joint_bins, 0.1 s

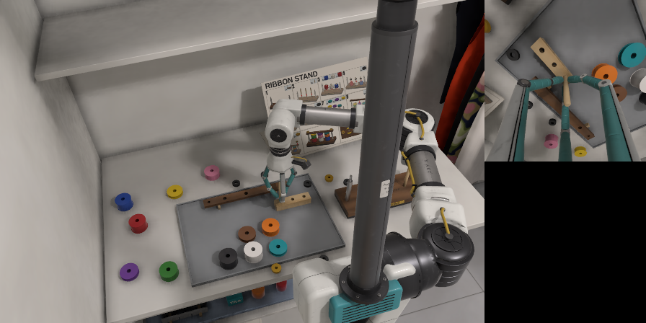R joints 99 26 -90 91 -89 91 133, 544 -12 63, 0 0 -100, -37 93 0, 10, tips 0 -11 200, 11 6 199, -10 6 200. Torso joints 255. Base. Camera -339 273 1133, 70 -13 -70, -25 -97 -7

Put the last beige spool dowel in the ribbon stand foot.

128 128 128 128 128 128 128 0 128 138 126 118 122 125 138 122 124 128 128 128 128
